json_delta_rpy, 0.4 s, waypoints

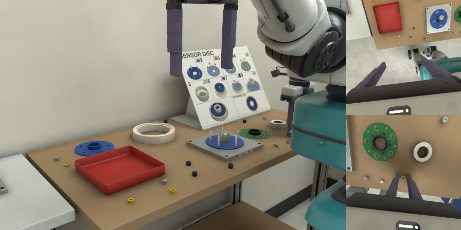R 313 -231 854, 0 -1 -100, 0 -100 1, 28. L 221 301 1140, 0 0 -100, 0 -100 0, 128. Base. Camera -253 765 1236, 74 -61 -29, -63 -77 0

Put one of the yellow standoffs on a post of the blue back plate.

{"right": {"position": {"x": 0.0, "y": 0.0, "z": 0.9}, "rotation": {"roll": 0.0, "pitch": -0.1, "yaw": 0.0}, "grip": 0.00}, "base": {"forward": -0.1, "left": 0.0, "turn_left": 0.0}}
